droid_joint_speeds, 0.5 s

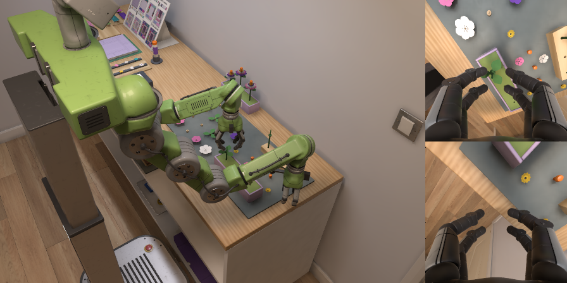R joints 19 37 -15 92 118 150 55, 547 -358 85, 0 0 -100, 72 69 0, 40, tips 18 -28 147, 18 28 146, -18 28 147, -18 -28 146. L joints -33 7 57 48 122 145 -57, 491 -65 144, 0 0 -100, 85 -52 0, 31, tips 18 23 146, 18 -23 146, -18 -23 146, -18 23 146. Torso joints 761. Base. Camera -178 -898 1180, 42 59 -69, 82 -57 0

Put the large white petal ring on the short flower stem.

[0.00, 0.00, 0.00, -0.02, 0.04, -0.05, 0.04, 0.68, 0.000, 0.000, 0.000, 0.000, 0.000, 0.000, 0.000, 0.000, 0.000, 0.000, 0.000, 0.000, 0.24, -0.49, 0.41, 0.16, -0.14, 0.19, -0.04, 0.71, 0.000, 0.004, 0.000, 0.000, -0.004, 0.000, 0.000, -0.004, 0.000, 0.000, 0.004, 0.000, 0.007, 0.000, 0.000, 0.000]
